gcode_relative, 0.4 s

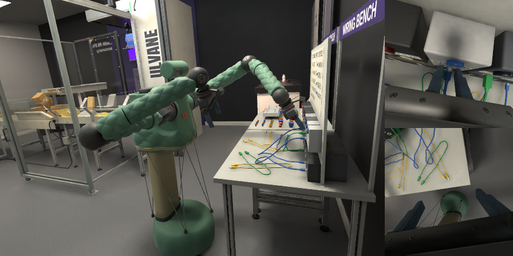R 522 -452 1163, 17 34 -93, 1 -94 -34, 110. L 901 -82 1025, 53 1 -85, 1 -100 0, 24. Base. Camera 859 -1398 1374, -42 87 -24, 91 41 -10

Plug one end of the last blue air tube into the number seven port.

T2 G91 G1 X-10.8 Y4.5 Z10.2 A0.1 B0.0 C0.2 S24.2
